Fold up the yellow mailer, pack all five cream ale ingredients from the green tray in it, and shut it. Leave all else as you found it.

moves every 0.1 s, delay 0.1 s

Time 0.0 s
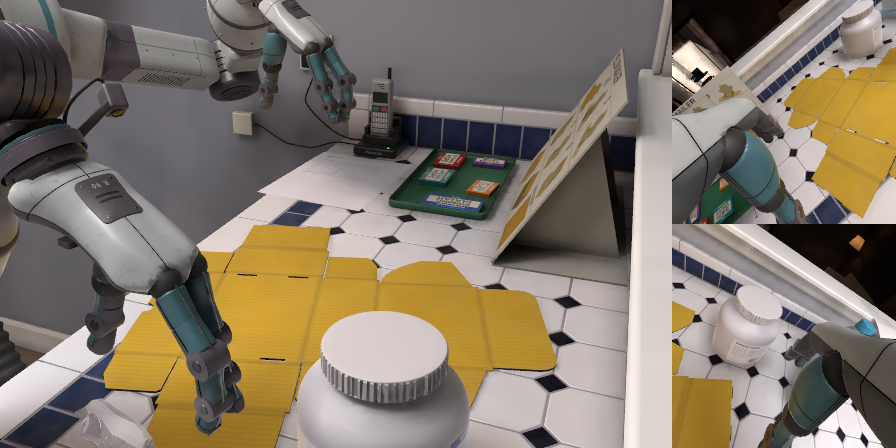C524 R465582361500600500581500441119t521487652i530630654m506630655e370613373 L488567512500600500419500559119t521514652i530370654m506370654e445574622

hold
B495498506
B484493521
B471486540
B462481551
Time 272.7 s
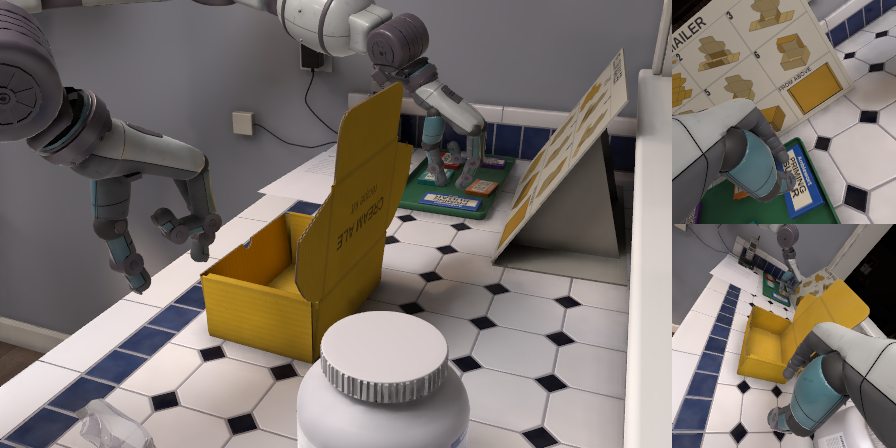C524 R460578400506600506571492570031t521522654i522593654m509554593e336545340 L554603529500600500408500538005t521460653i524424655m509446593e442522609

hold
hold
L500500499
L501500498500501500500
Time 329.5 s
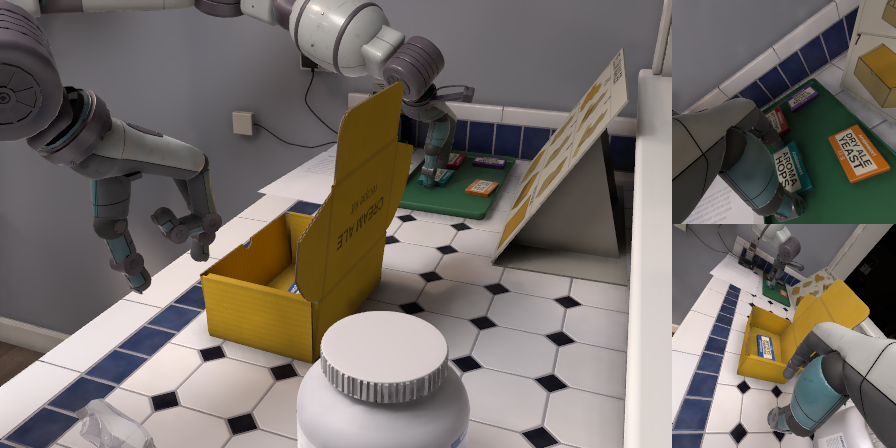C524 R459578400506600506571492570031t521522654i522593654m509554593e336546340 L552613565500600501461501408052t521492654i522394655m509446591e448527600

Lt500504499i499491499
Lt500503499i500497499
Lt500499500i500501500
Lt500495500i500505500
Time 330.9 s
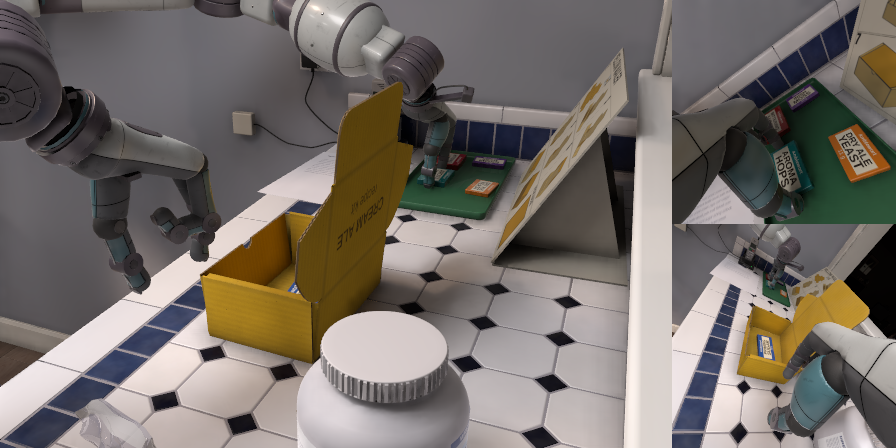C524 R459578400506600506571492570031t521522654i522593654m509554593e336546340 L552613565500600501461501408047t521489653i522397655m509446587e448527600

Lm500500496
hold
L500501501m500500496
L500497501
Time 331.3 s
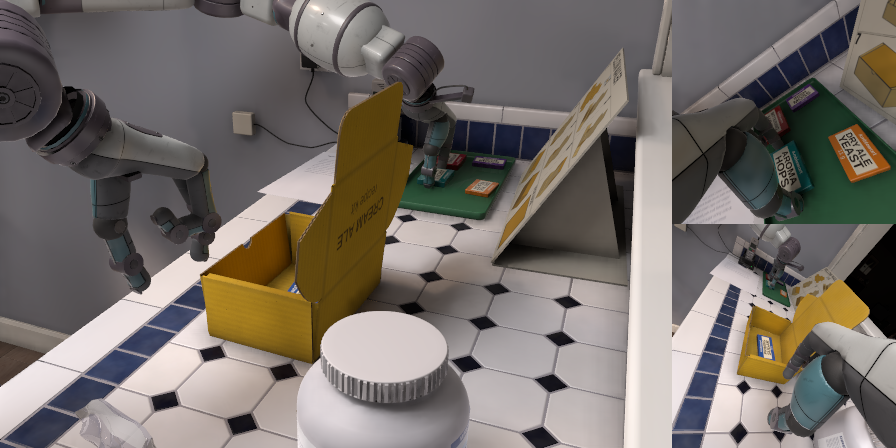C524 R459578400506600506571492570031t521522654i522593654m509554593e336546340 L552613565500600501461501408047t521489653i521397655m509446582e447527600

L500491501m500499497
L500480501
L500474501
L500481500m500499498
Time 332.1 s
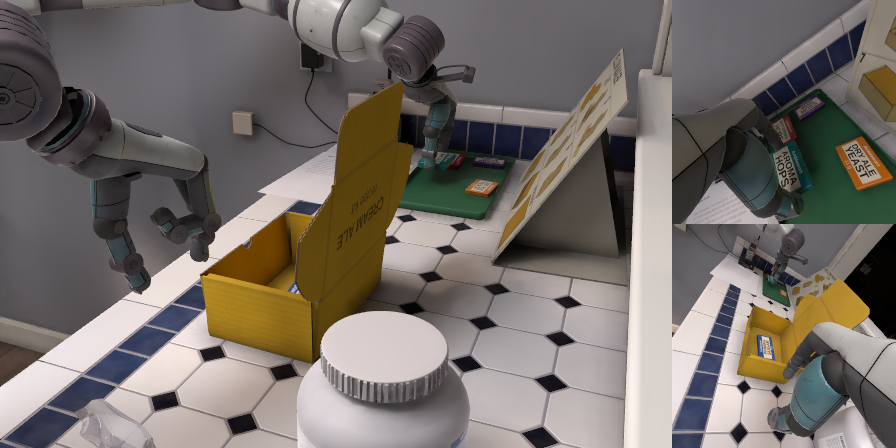C524 R459578400506600506571492570031t521522654i522593654m509554593e336546340 L552605566500600501461501408048t521489653i521397655m509444578e447524602

hold
L492479484500506500500e497489505
L484461468499511500500e494481510
L477457455499512500500e495481507
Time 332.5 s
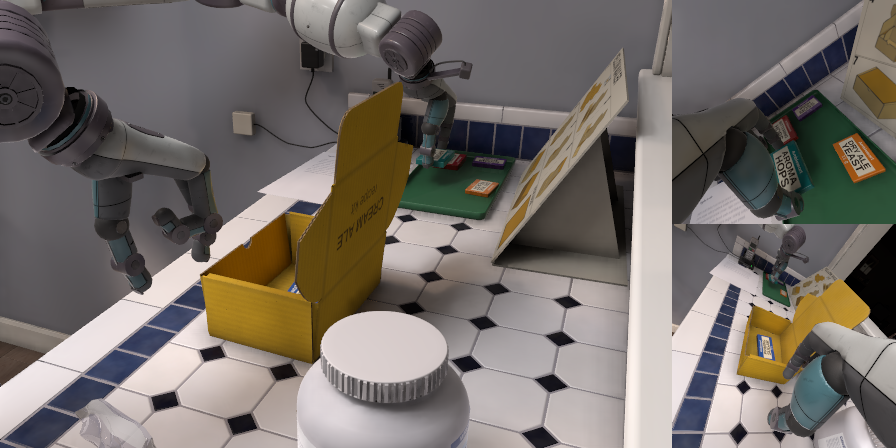C524 R460578401506600506571492570031t521522654i522593654m509554593e336546340 L549597559501600501453501412048t521489653i521397655m509444578e445520604

L472469450499510501500e499486500
L470481443499509501500e505491491
L469492439500508501500e507496487
L469498438500508501500e511497480
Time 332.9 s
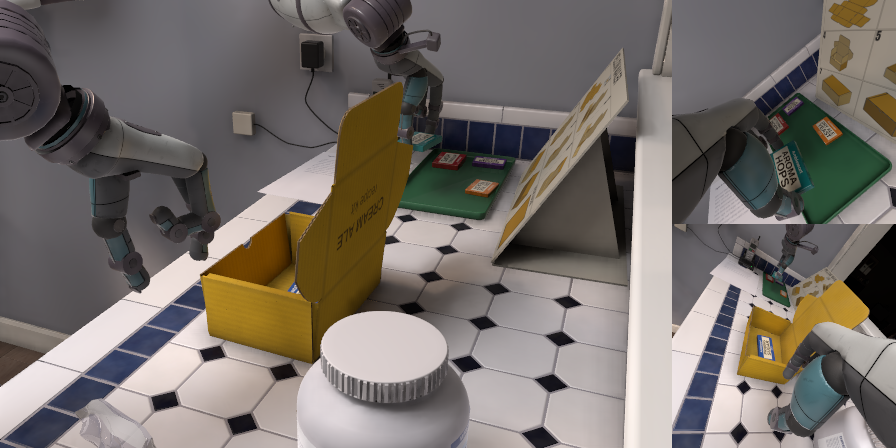C524 R459578401506600506571492570031t521522654i522593654m509554593e336546340 L535588533501600500441501420048t521489653i521397655m509444578e446516602

L469498437500508501500e511496478
L467497437500507501500e512496474
L466498437500507501500e513497471
L467499438500507501500e513498469
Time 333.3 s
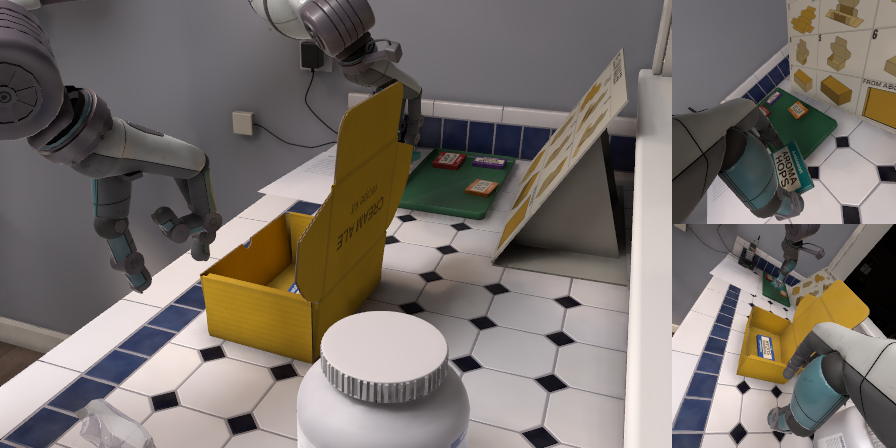C524 R459578401506600506571492570031t521522654i522593654m509554593e336546340 L522587510501600500433501425048t521489653i521397655m509444578e451514591

L467499438500507501500e513498466
L467497438499507501500e512496463
L467498438500507501500e512497459
L467498438500508501500e511498457
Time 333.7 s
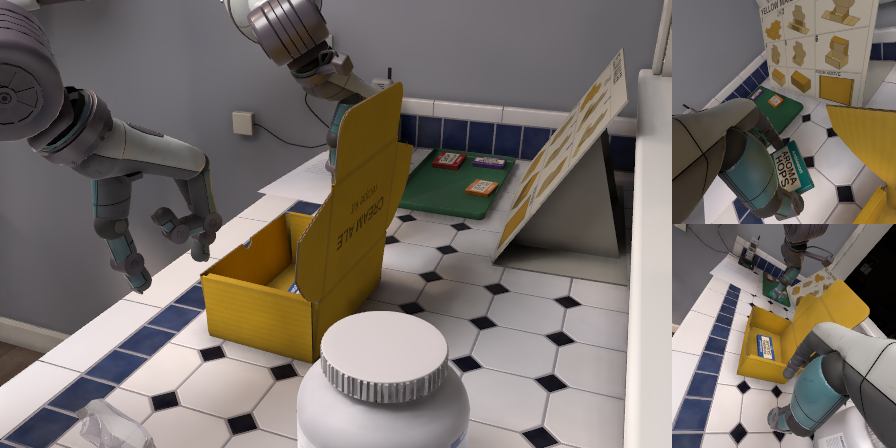C524 R459578401506600506571492570031t521522654i522593654m509554593e336546340 L506586481500600500425501434048t521489653i521397655m509444578e456513575

L467500438500508501500e510499455
L468499438499507500500e508499453
L470503440500507500500e506501452
L478518450500505501500e505510457
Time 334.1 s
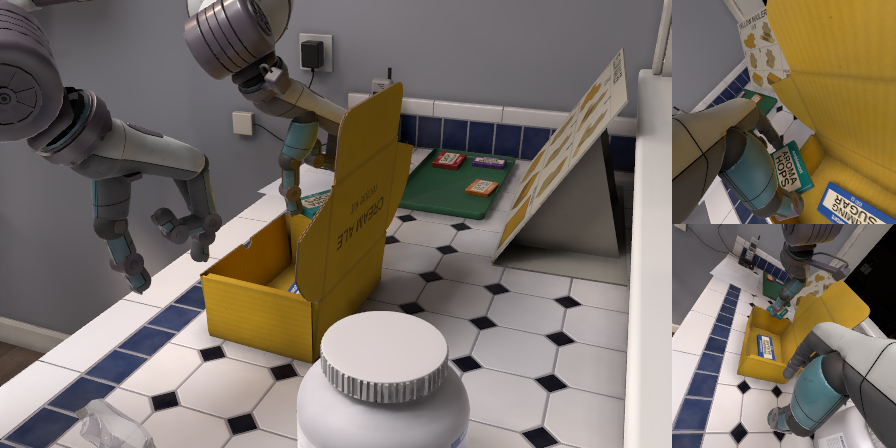C524 R459578400506600506571492570031t521522654i522593654m509554593e336546340 L493587456500600500418501442048t521489653i521397655m509444578e460513555

L487537463500503501500e503519465
L494551476e502526474
L500548484e501524481
L500540493499500500500e501521490
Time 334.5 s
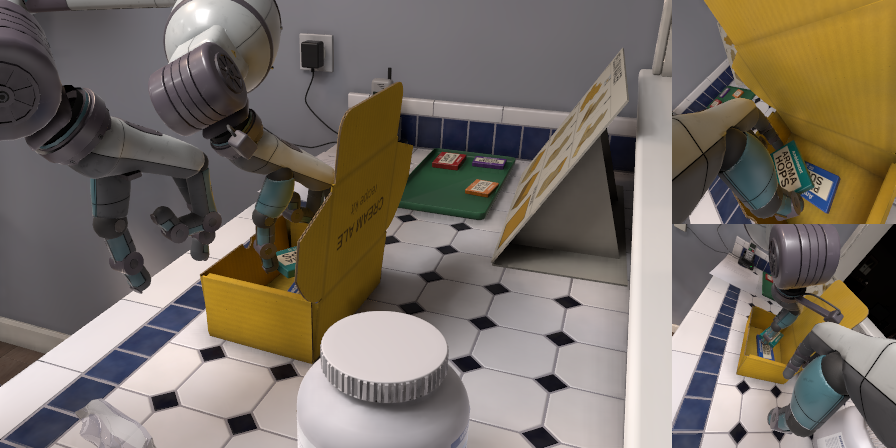C524 R459578401506600506571492570031t521522654i522593654m509554593e336546340 L490607446499600501417500444048t521489653i521397655m509444578e460522541

L501523498
L501507500
hold
hold
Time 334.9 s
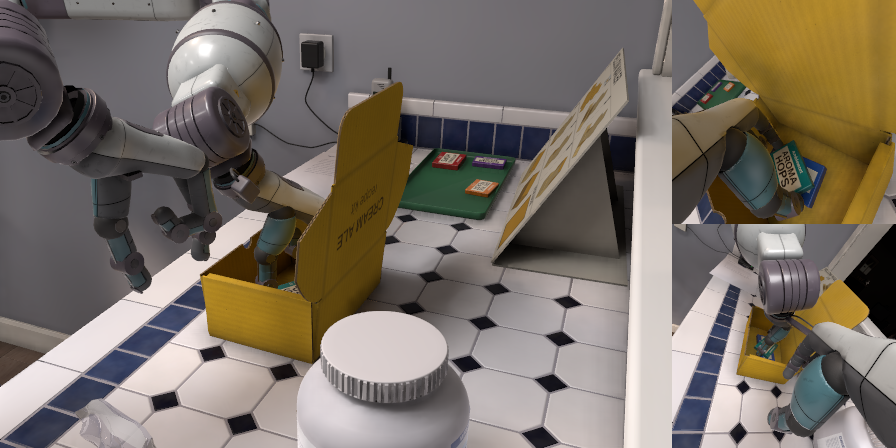C524 R459578401506600506571492570031t521522654i522593654m509554593e336546340 L490610446500600500417500444048t521489653i521397655m509444578e461526540

hold
hold
hold
Lt500492500i500508500
Lt500499500i500501500
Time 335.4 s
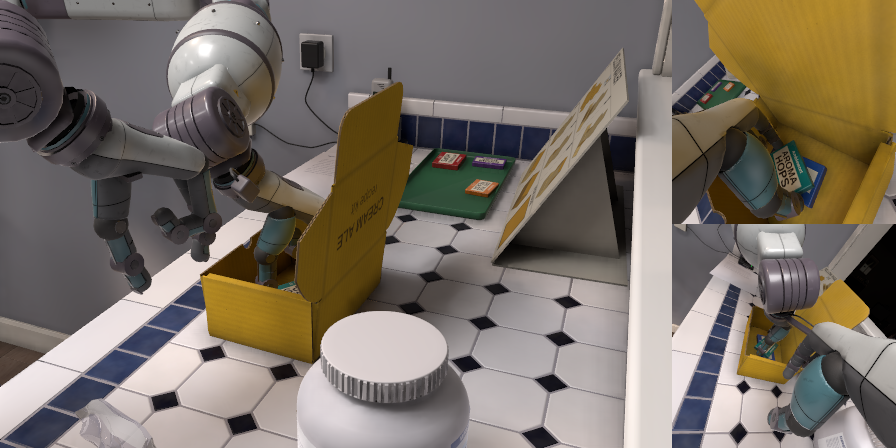C524 R459578400506600506571492570031t521522654i522593654m509554593e336546340 L490610446500600500417500444049t521489653i521396655m509444578e461526540

Lt500501500i500499500
hold
Lt500501500i500499500
hold
Lt500504500i500495500m500500501
Lt500506500i500494500m500501507
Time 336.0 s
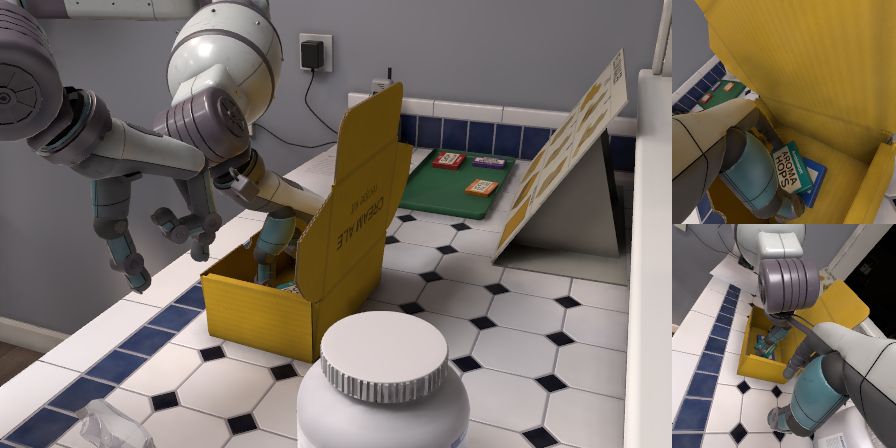C524 R459578400506600506571492570031t521522654i522593654m509554593e336546340 L490610446500600500417500444053t521492653i521393655m509444578e461526541

Lt500504500m500502509
Lm500502509
Lm500500507
Lm500499505
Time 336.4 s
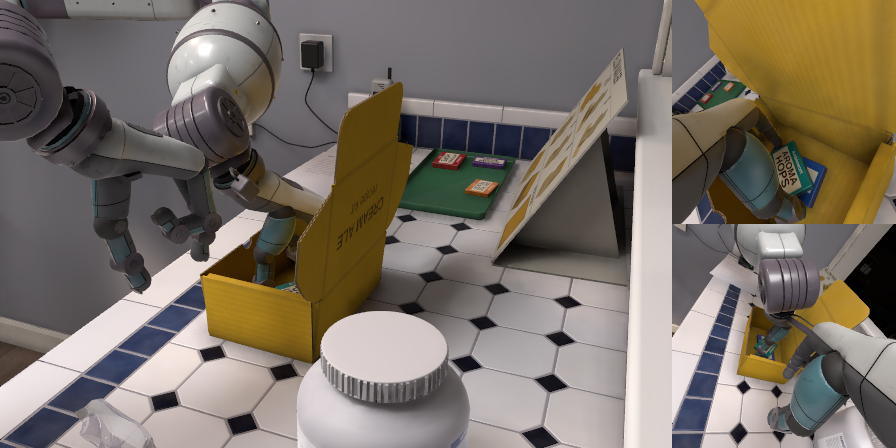C524 R459578400506600506571492570031t521522654i522593654m509554593e336546340 L490610446500600500417500444058t521496653i521388655m509447589e461526541

L500494500m500499503
L500483500
L499469502t500499500m500500501
L497457504e499476509
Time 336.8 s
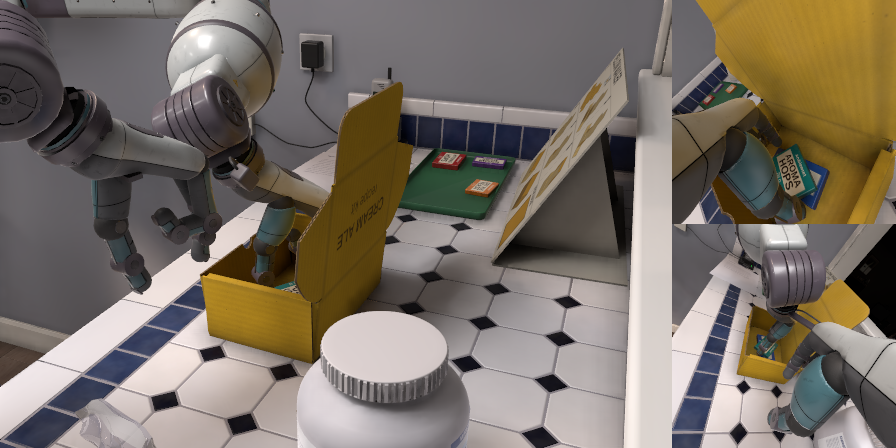C524 R459578400506600506571492570031t521522654i522593654m509554593e336546340 L490603446500600500417500444059t521496653i521388655m509446592e461523542

L498454513500501500500e498472517
L503457524500504500500
L509472540500506501500
L517487553500509501500e493490560
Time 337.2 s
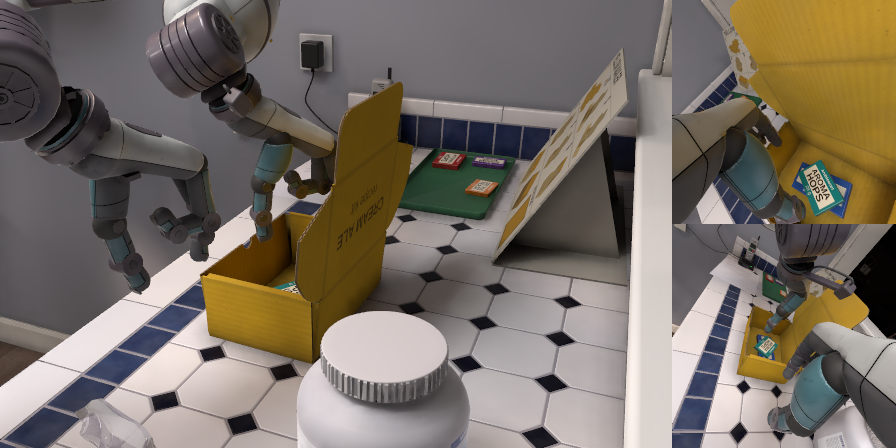C524 R459578400506600506571491570031t521522654i522593654m509554593e335546340 L492586458500600500414500449058t521496653i521388655m509446593e460513555

L523496560500509500500e490496564
L524499562500508500500e486499564
L524501561e484502558
L527503559500499500500e484503549
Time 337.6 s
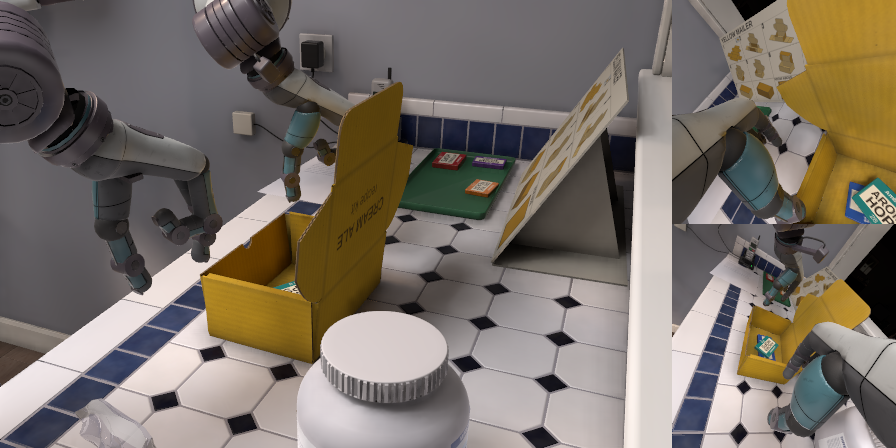C524 R459577401506600506571491570031t521522654i522593654m509554593e336546340 L503585484500600500410500457058t521496653i521388655m509446593e454512581

L529509558500494500500e485507541
L532509557500491500500e486508535
L532510557500489500500e487506529
L532513558501488500500e488505525
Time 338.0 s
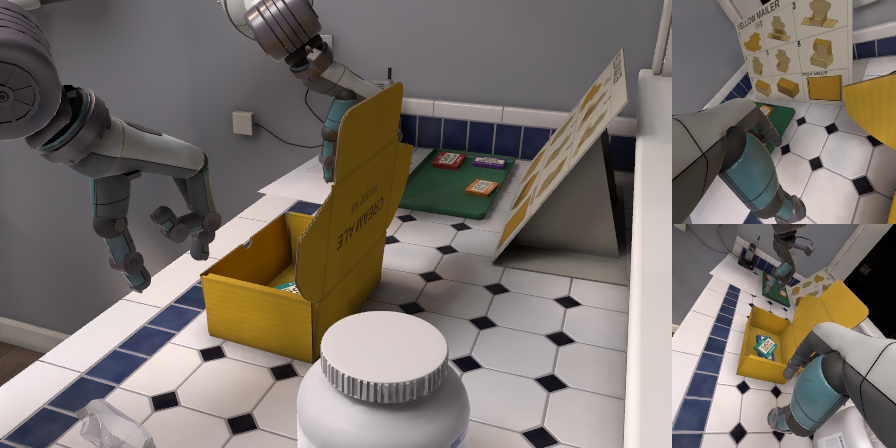C524 R459578401506600506571492570031t521522654i522593654m509554593e336546340 L517590508499600500416499445058t521496653i521388655m509446593e449515597

L532510557500488499500e489505522
L531510556500489499500e489507521
L530510556500489500500e491507517
L531508555501488499500e493505512
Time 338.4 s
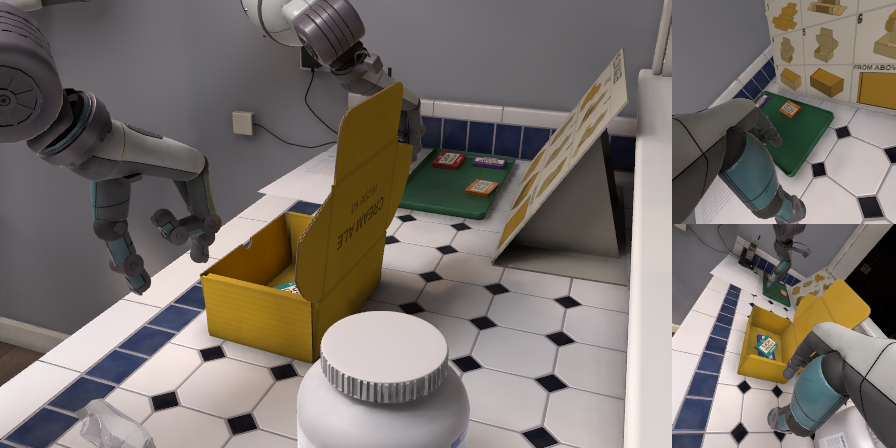C524 R459578400506600506571491570031t521522654i522593654m509554593e336546340 L529593530499600499425499434058t521496653i521388655m509446593e444517606

L530510555501488499500e494506510
L530509555500489499500e495506509
L530510555500489500500e497504505
L531511556501488499500e500506501
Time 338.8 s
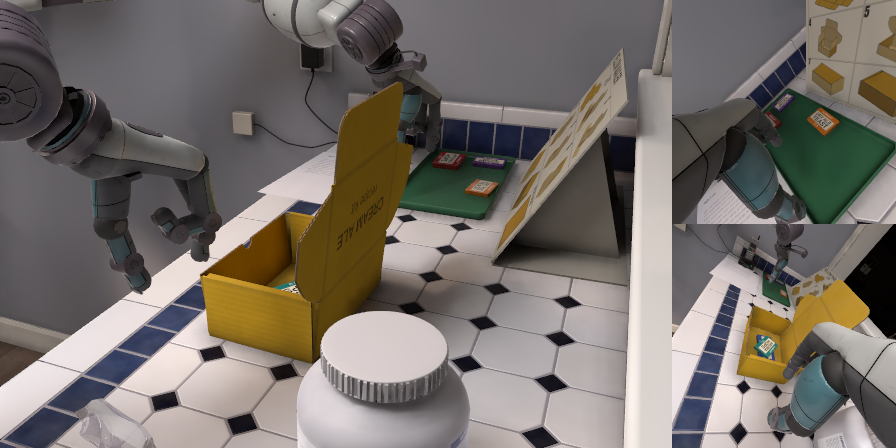C524 R459578401506600506571492570031t521522654i522593654m509554593e336546340 L542598553499600499438499422058t521496653i521388655m509446593e442520609

L532510556501488499500e500505499
L531513557501489499500e502508497
L533509556500489499500e505506492
L532511556501488499500e509508486
